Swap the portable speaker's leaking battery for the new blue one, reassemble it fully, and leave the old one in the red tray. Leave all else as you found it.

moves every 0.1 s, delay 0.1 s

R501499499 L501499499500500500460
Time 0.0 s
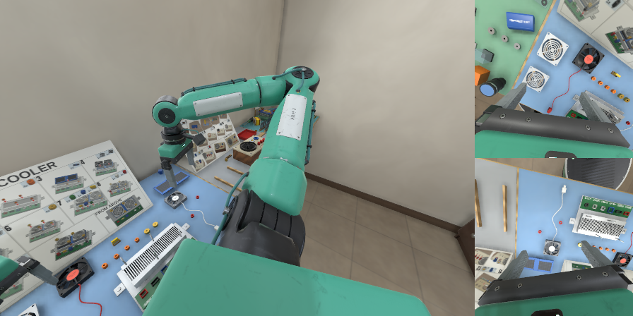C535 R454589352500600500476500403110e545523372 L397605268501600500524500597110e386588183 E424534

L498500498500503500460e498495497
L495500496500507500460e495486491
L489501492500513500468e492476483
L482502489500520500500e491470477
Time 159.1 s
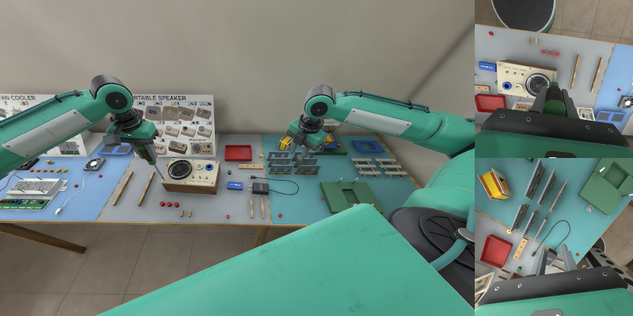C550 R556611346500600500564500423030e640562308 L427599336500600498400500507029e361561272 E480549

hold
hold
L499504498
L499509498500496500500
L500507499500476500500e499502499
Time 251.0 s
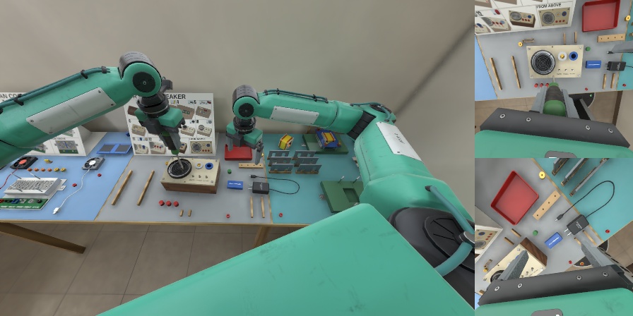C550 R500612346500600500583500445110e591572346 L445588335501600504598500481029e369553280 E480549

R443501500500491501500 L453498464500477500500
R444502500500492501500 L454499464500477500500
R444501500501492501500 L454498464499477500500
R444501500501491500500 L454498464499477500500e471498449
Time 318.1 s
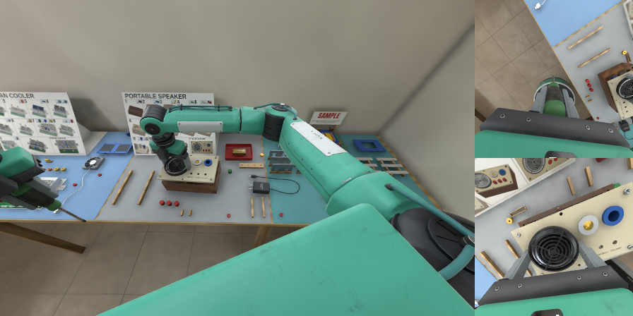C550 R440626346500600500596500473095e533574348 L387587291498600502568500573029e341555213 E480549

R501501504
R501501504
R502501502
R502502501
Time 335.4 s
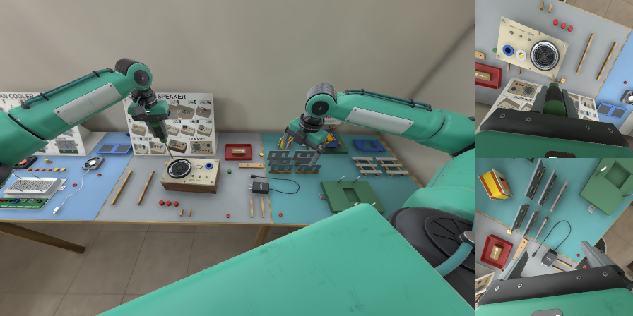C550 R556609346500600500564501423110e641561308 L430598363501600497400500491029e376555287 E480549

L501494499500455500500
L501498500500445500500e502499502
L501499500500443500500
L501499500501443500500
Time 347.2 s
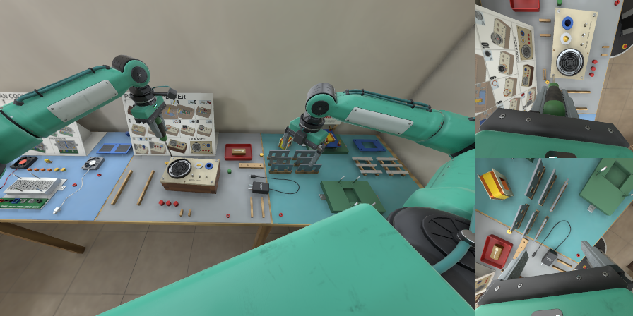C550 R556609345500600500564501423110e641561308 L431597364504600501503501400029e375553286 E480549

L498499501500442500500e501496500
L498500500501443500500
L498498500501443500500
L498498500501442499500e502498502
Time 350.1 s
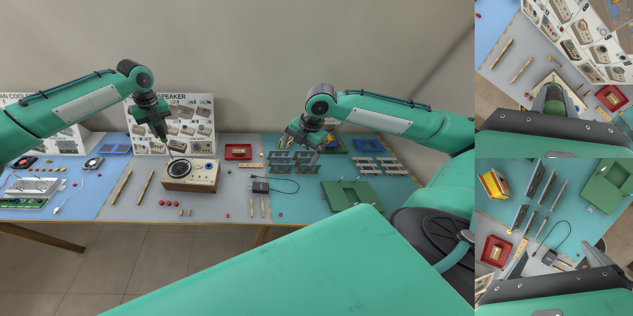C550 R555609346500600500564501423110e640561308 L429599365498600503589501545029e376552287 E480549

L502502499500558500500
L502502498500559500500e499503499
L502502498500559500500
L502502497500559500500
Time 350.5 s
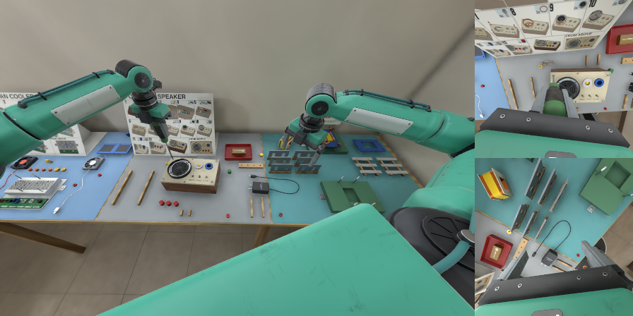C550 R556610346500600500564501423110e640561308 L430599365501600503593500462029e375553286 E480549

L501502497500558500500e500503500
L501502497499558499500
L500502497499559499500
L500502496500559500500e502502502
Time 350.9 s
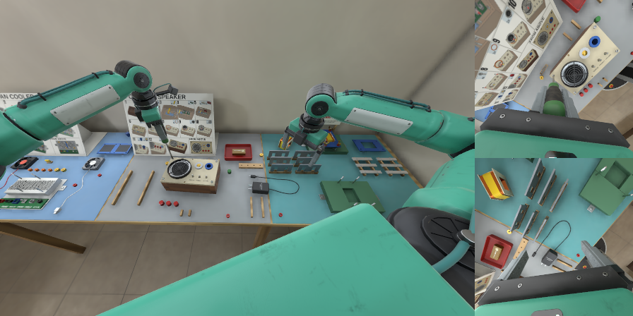C550 R556610346500600500564501423110e640561308 L430600364503600501531500405029e375554287 E480549

L500502496500558499500e501502501
L499502496500558499500e501502501
L499502497499558499500e502501501
L498502497499559500500
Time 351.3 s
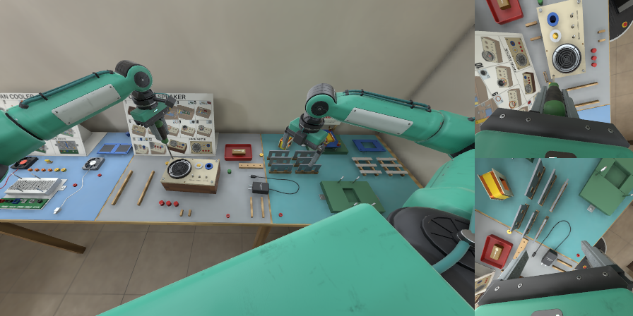C550 R556610346500600500564501423110e641561308 L430600363503600499448500415029e376554287 E480549

L498502497499559500500
L498501498500554499500
L498496498500533499500
L499491498500507499500e501495501
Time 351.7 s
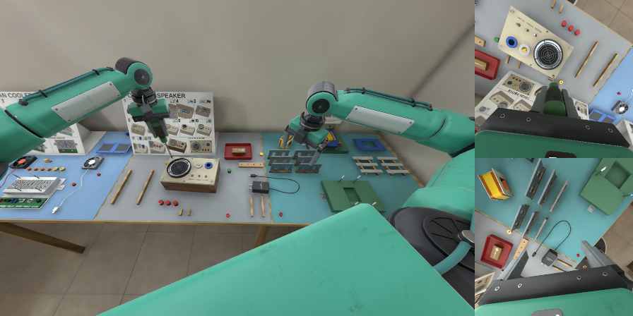C550 R555608346500600500564501423110e640561308 L430598363500600497401500488029e376553287 E480549

L501490499500477500500e501492500
L502495499501455500500e502496502
L502499499501445500500e500501500
L501498500501443500500
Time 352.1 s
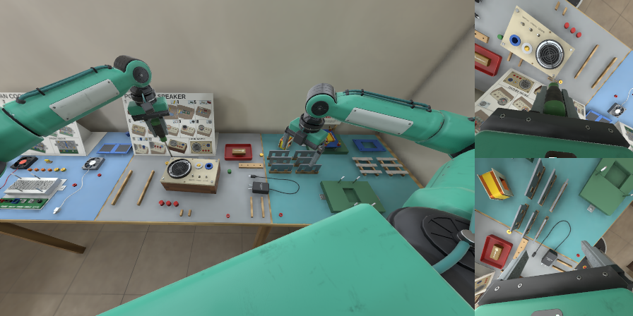C550 R556609345500600500564501423110e640561308 L430597363502600497409500459029e376552287 E480549

L500499500500442500500
L500499500500442499500e500499500
L500499501501442500500
L500499501501443500500
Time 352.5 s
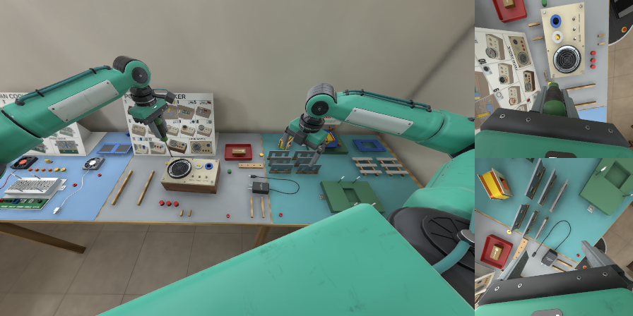C550 R556610345500600500564501423110e641561308 L431597363504600499472500404029e376552286 E480549

L499499501500443500500e501498500
L498499501500442499500
L498498501501442500500
L498498500501443500500e501498501
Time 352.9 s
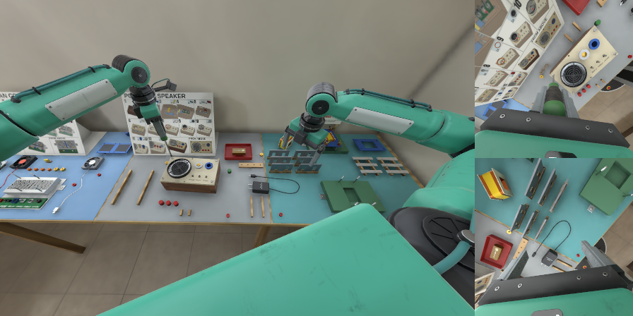C550 R556609345500600500564501423110e641561308 L431596365503600502555500416029e375551286 E480549

L498499499501443500500
L497499499501443500500e502498502
L497500499500442499500
L498499498500442499500e503495502
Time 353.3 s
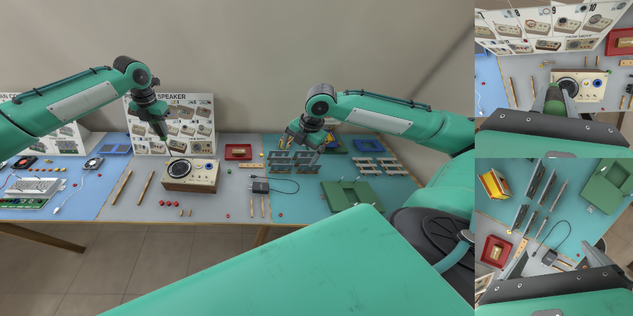C550 R556610346500600500564501423110e641561308 L430597365500600504599501486029e375551286 E480549

L498499497501442500500
L497497498501443500500
L497499497501443500500
L498501496501443500500e503499503
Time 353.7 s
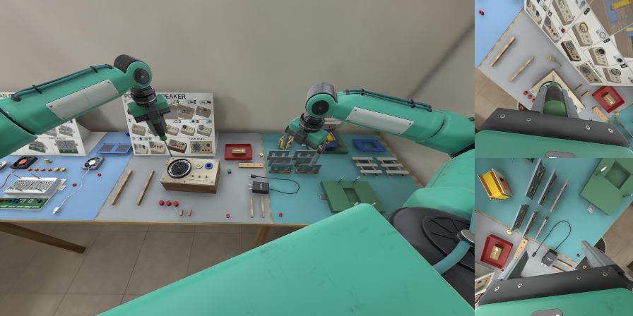C550 R556609346500600500564501423110e640561308 L429596365498600503575500566029e376549286 E480549

L499500496501442500500e502497501
L499499497501446499500e503499503
L499499497500466499500
L499499498500487500500
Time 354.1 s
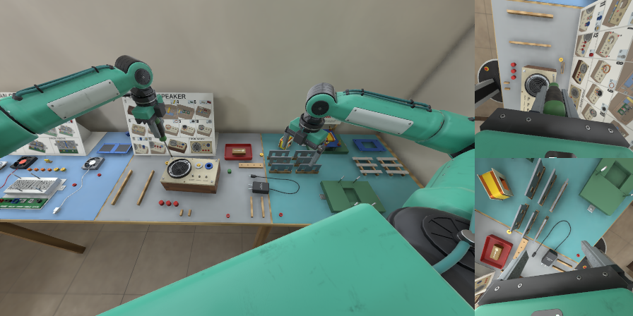C550 R556609345500600500564501423110e641561308 L428597364496600500501500600029e376549287 E480549

hold
hold
L500500498
L499502498
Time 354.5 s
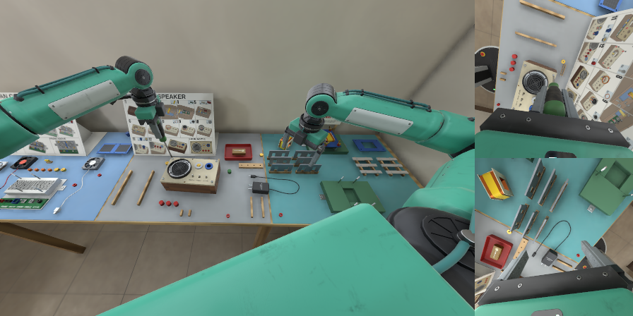C550 R556610345500600500564501423110e641561308 L428598364496600500490500599029e376549287 E480549

L499505498
L499507499500504500500
L499505500500524500500
L500502500499545500500e502501502
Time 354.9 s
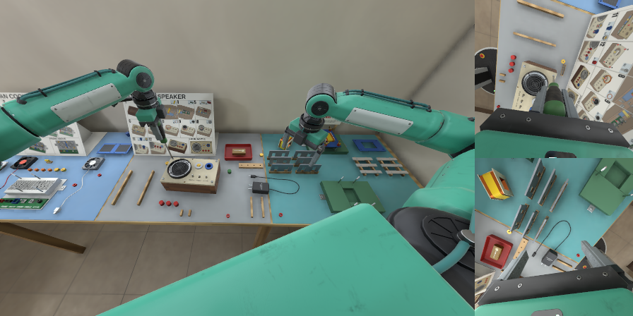C550 R556610346500600500564501423110e640561308 L428600364496600500505500600029e376550287 E480549

L500502500499555500500
L500502500499558500500
L501502500499559500500e500503500
L501502500499559500500
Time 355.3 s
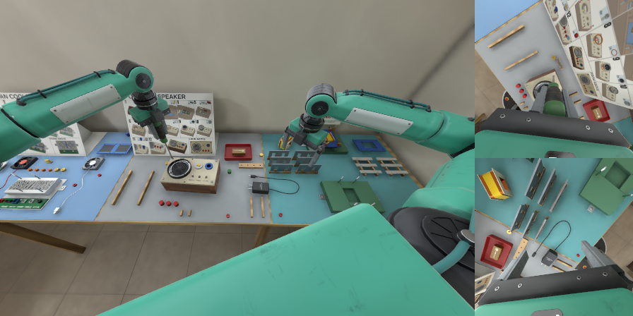C550 R555610346500600500564501423110e640561308 L429600365497600503570500572029e376551287 E480549

L502502499499559500500
L502502499499559500500e500504500
L502502498499559500500
L502502498499558500500
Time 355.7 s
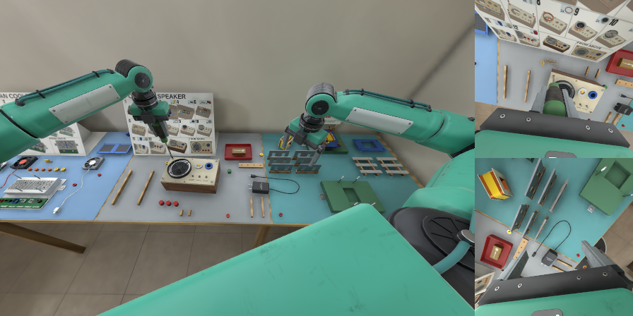C550 R555609346500600500564501423110e640561308 L430599365500600504600501493029e375551286 E480549

L501502497499559500500e500503500
L501502497499559499500
L501502496500559500500
L501502496500559500500e501503501
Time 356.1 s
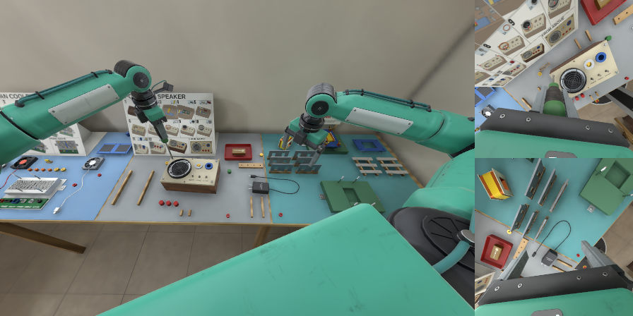C550 R555609346500600500564501423110e640561308 L430599365503600503559500420029e375552286 E480549

L500502496499558500500e503502503
L500502496499559500500e503504503
L500502496499558500500e502503501
L499502496499558500500e502501501
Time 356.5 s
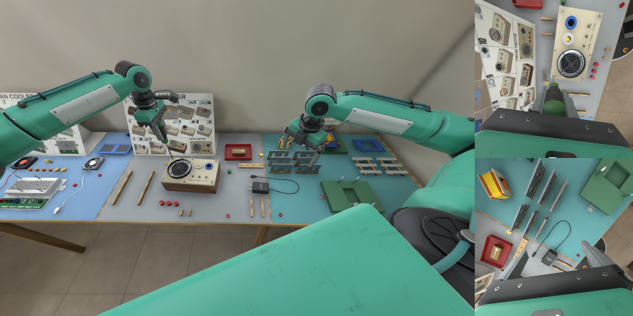C550 R556610346500600500564501423110e640561308 L430600364503600500477501403029e375553286 E480549

L498502496499559500500e503503503
L498502497499559500500e503503503
L497502497499558499500
L497501497499553499500
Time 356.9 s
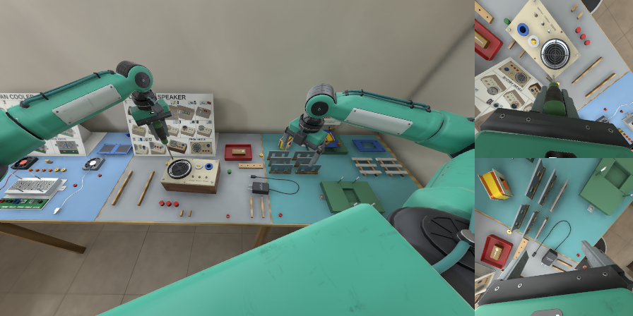C550 R555610346500600500564501423110e640561308 L430600363501600497407500465029e376554287 E480549

L498496498500533500500
L500491498500507500500
L501490499500477500500e502494501
L501494499500454500500e501494500
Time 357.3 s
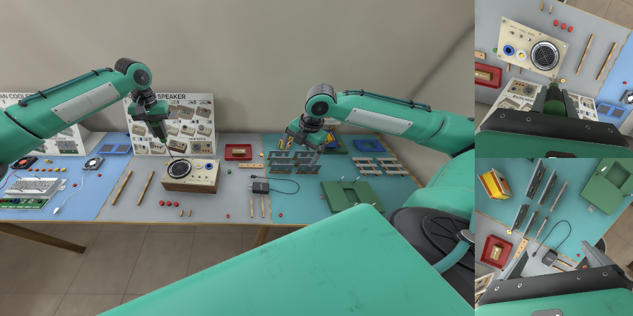C550 R556610345500600500564501423110e641561308 L430597363501600497403500477029e376552287 E480549

L501498499500445500500e500497499
L501499500501443500500
L501499501501442500500
L501498501501442499500e499499499
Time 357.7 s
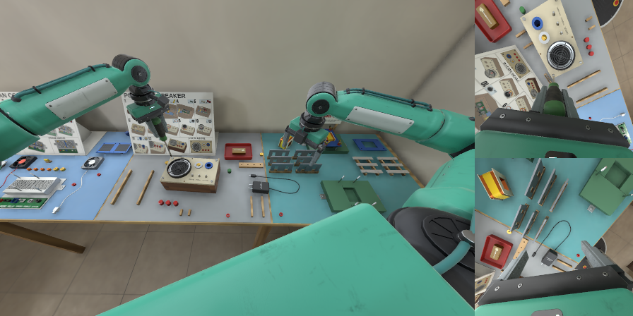C550 R556609345500600500564501423110e641561308 L430596363503600498443500418029e376551286 E480549

L500499501501442499500
L499499500500443500500
L499500500500443500500e502498502
L499498501500443500500
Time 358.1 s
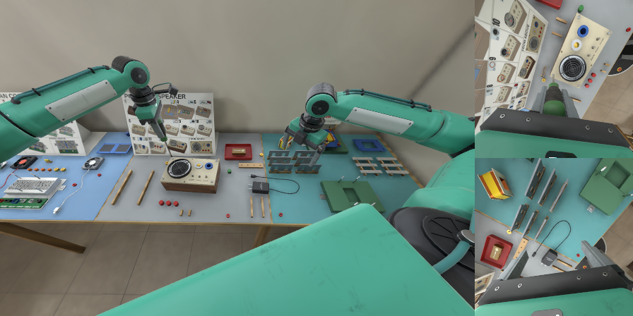C550 R556609346500600500564501423110e641561308 L431597364503600501525500403029e375551286 E480549

L498498501501442500500
L498499500501443500500e501497500
L497499499501442499500
L497499499500443499500
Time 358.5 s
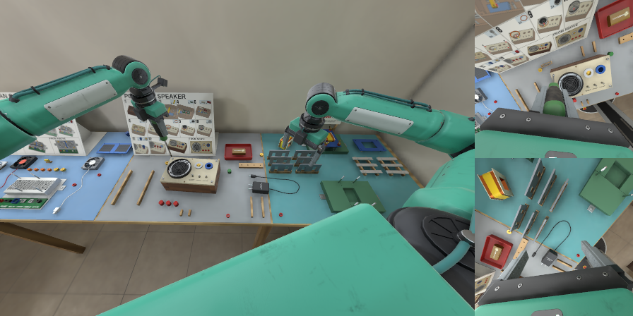C550 R556609345500600500564501423110e641561308 L430596365501600504589501455029e375549286 E480549

L497499499500442500500e502497501
L498499498500442500500
L498498498501442500500
L498499497501442500500e502497501
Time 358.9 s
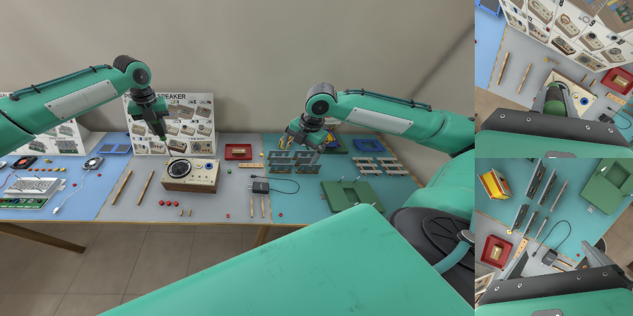C550 R556609346500600500564501423110e641561308 L429597365498600503592500539029e375548286 E480549

L497499497501443500500
L498500497501442499500
L499501496500443499500e503500503
L499500496500446500500e503496502
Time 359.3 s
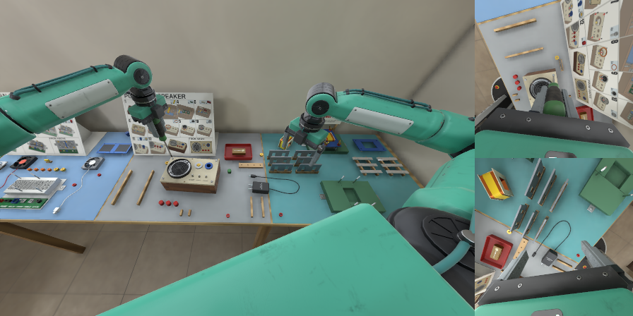C550 R556609346500600500564501423110e641561308 L428597364497600501531500595029e376548286 E480549

L499499498501466500500
L499499498501487500500
hold
L499499499500500500500
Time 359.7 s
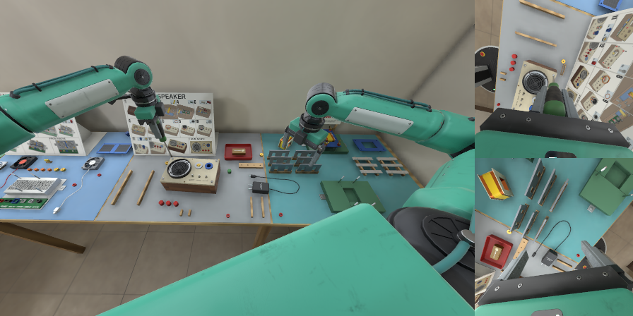C550 R556609345500600500564501423110e641561308 L428597364497600500490500599029e376547286 E480549

hold
hold
L500500498
L499502498
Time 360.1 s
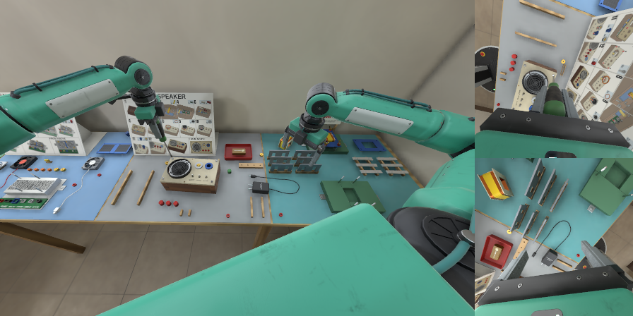C550 R556609345500600500564501423110e641561308 L428597364497600500490500599029e376547286 E480549

L499505498
L499507499
hold
hold
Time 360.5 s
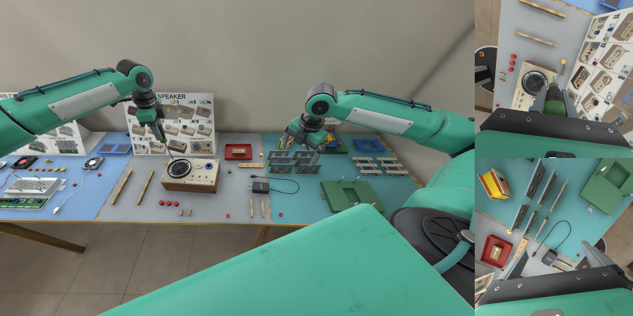C550 R556609346500600500564501423110e641561308 L428599364497600500490500599029e376548287 E480549

L499502499500522500500
L500502500499545500500
L500502501499554500500e501503501
L500502501499555500500
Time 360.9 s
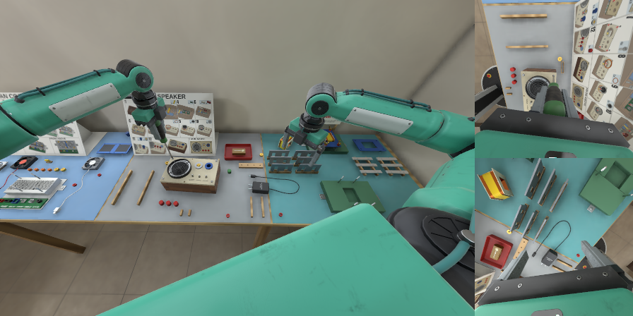C550 R555609346500600500564501423110e640561308 L428599364497600501531500595029e376549287 E480549

L501502500500554500500
L501502500500555500500e499503499
L501502500499555500500
L501503499499555500500
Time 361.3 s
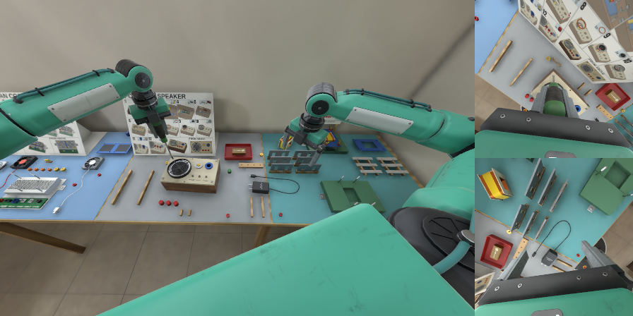C550 R555609346500600500564501423110e640561308 L429599365498600503590500543029e375549286 E480549

L502502498500555500500e500504501
L502502498500554500500
L502502498500555500500
L501502498499555500500e502504502
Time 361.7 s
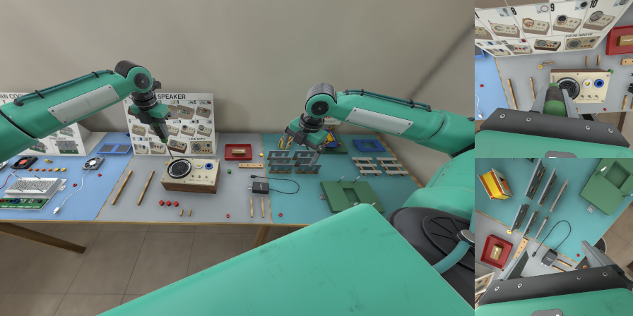C550 R555609346500600500564501423110e640561308 L430600365501600504593500464029e375551286 E480549

L501502497499555500500
L501502496500555500500
L501502496500555500500e501503501
L500502496499553500500e503501503
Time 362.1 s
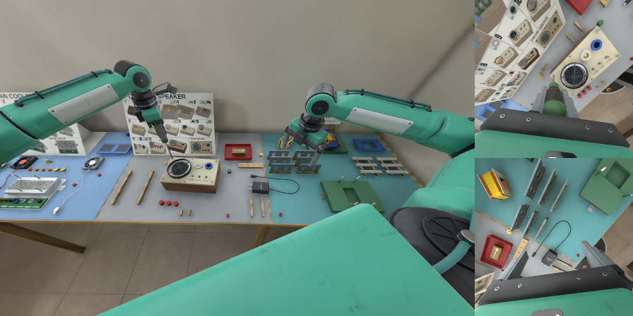C550 R555609346500600500564501423110e640561308 L430599364503600502538501408029e375552286 E480549

L500502497499544500500e502501501
L499502497500535500500
L499502497500530500500
L499502497500530500500
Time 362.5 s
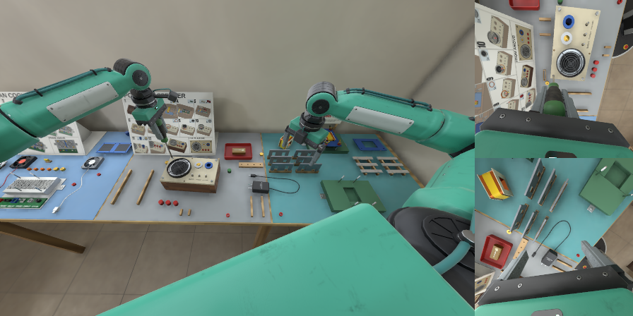C550 R555608346500600500564501423110e640561308 L430598364503600500478501402029e375551286 E480549

L499502498499530500500
L499502498499529500500
L499502497500530500500e501500501
L499502497500530500500
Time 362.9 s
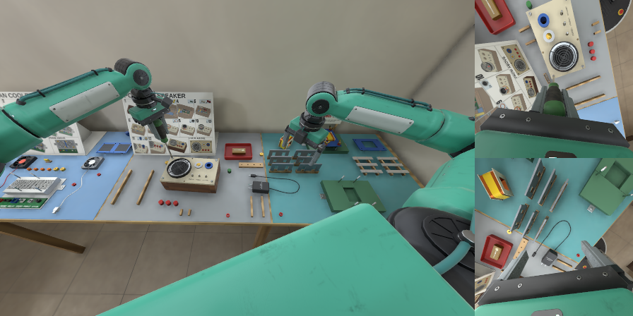C550 R555609346500600500564501423110e640561308 L430599363503600498439500420029e376552287 E480549

L498502497500530500500
L498502498499529500500
L498502498499523500500
L499502498500515500500
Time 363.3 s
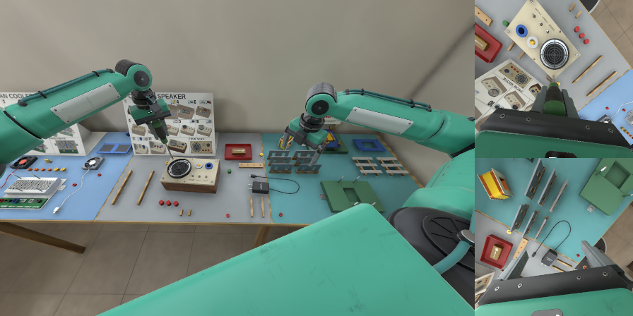C550 R556609346500600500564501423110e640561308 L430599363502600497411500454029e376553287 E480549

L499499499500496500500
hold
hold
L500499498
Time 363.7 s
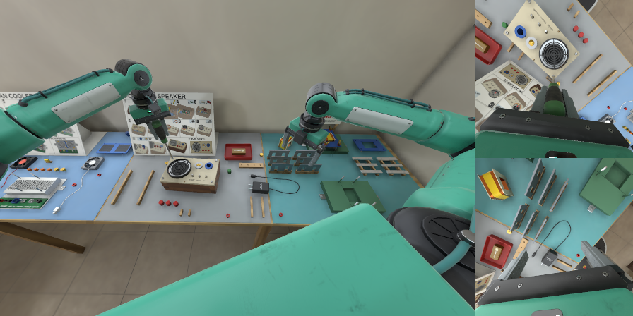C550 R556609346500600500564501423110e641561308 L430599363502600497413500451029e376553287 E480549

hold
L499496498
L499489498
L500483498500493500500
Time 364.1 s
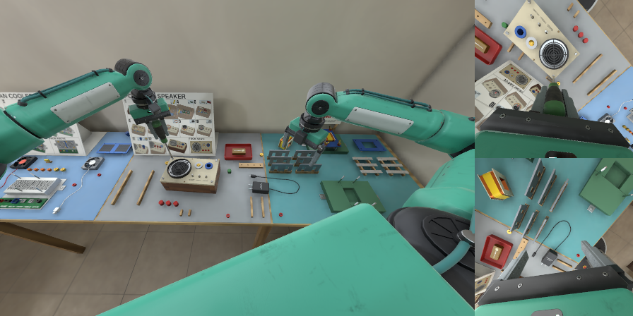C550 R556609345500600500564501423110e641561308 L430598363502600497413500451029e376553287 E480549

L501486497501472500500e499492498
L500493494501453500500e496494496
L499497490501444500500e493500494
L499499487500443499500e491500492
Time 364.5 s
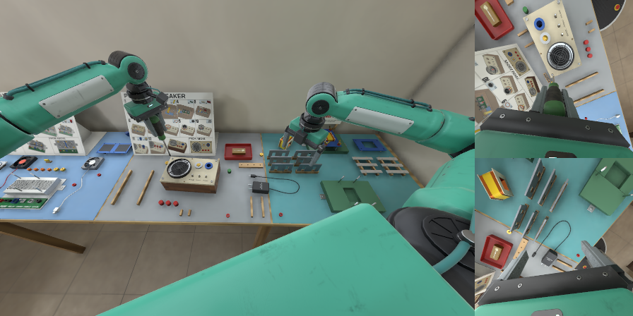C550 R556609345500600500564501423110e640561308 L430594361503600499446500416029e375549286 E480549

L498500484500443499500e490499491
L498499481500443500500e488497488
L498499479500443500500
L497499478501442500500
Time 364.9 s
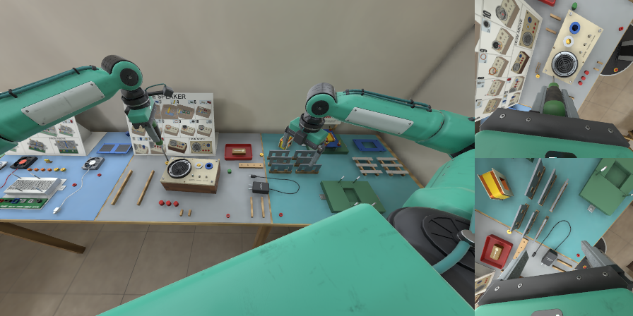C550 R556609345500600500564501423110e641561308 L430594355503600502528501404029e370549281 E480549

L496499477501442499500e488498487
L496499477500443499500e489495487
L496498479500443499500e491496489
L496499480500442500500e492497490
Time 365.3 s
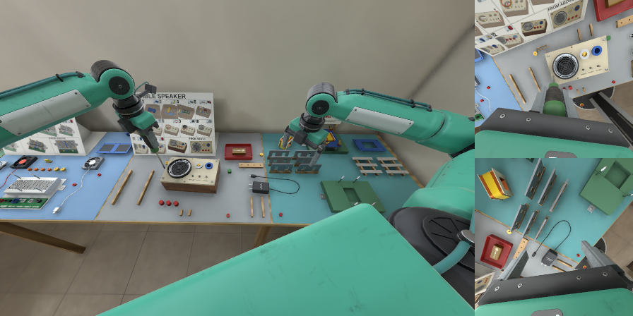C550 R556609346500600500564501423110e641561308 L428594346501600504591501459029e364547275 E480549

L496499482500442500500e493496491
L496499484500443499500e495496493
L497499488501442499500e497495495
L497500491500443500500
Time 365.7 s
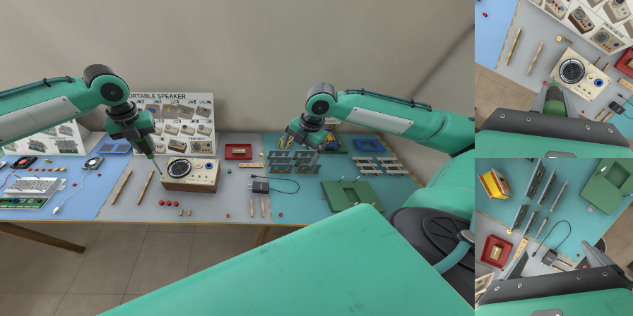C550 R556609346500600500564501423110e641561308 L427594339498600504591500542029e361546271 E480549

L498500495500442500500
L499499497501450500500
L499499498501472500500
hold
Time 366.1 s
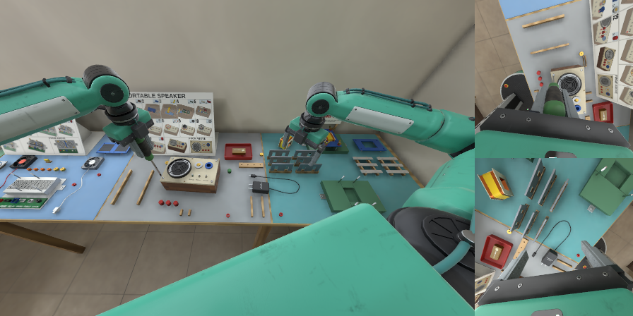C550 R556609346500600500564501423110e641561308 L426594337496600501536500593029e361544270 E480549

L499499499500499499500
hold
L500499499500500500500
L500499498
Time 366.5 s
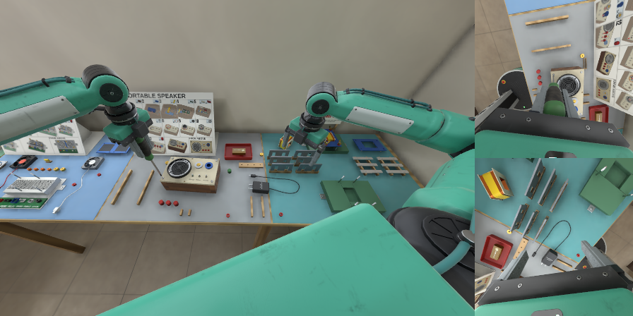C550 R556609346500600500564501423110e641561308 L426594337497600501534500594029e361544270 E480549

hold
hold
L500499499500499500500
hold
